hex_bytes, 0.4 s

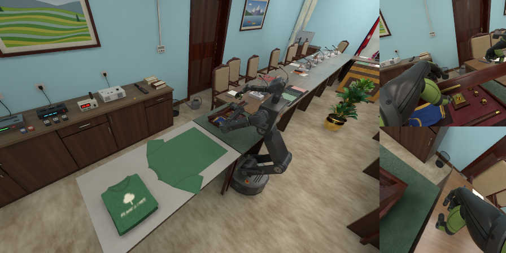R 700 1024 1926, 6 100 -7, -66 10 74, 12, tips 17 28 106, 18 66 108, 6 44 74, -10 40 66, -21 39 60. L 536 942 1587, 13 76 64, 60 46 -66, 59, tips 16 -10 125, 21 -83 125, 4 -84 125, -12 -84 122, -28 -86 109. Base. Camera 1147, 2 62 79, 100 -4 0

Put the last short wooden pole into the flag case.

8E49DA7A88337F77FCDF3800800800800800800800800800800800800800800800783A028B49557E98DB6797F48017FA800800800800800800800800800800800800800800800
